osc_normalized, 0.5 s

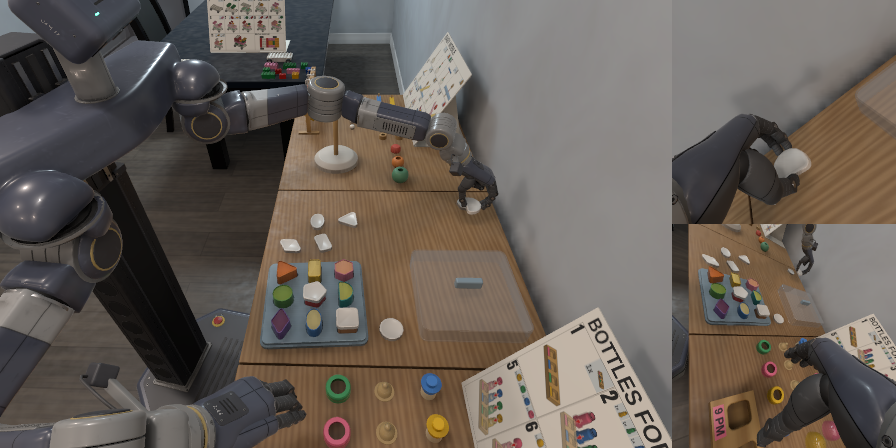R 400 -360 213, 0 0 -100, 50 86 0, 96, tips 15 -12 123, 21 106 124, 4 106 125, -13 107 122, -28 104 102. L 738 349 79, 3 0 -100, -99 -14 -3, 33, tips 15 -24 124, 24 -71 125, 7 -72 125, -10 -42 56, -22 -42 51. Camera 564 -514 759, -17 71 -68, 97 22 -2

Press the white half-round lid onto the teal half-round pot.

[0.000, 0.000, 0.000, 0.000, 0.000, 0.000, -1.00, 0.000, 0.000, 0.000, 0.000, 0.000, 0.000, 0.000, 0.000, 0.000, 0.000, 0.000, 0.000, 0.000, 0.000, 0.000, -0.306, -0.368, 0.044, 0.003, 0.006, 0.027, 0.62, 0.000, 0.000, 0.000, 0.000, 0.000, 0.000, 0.000, 0.000, 0.000, 0.000, 0.000, 0.000, 0.000, 0.000, 0.000]
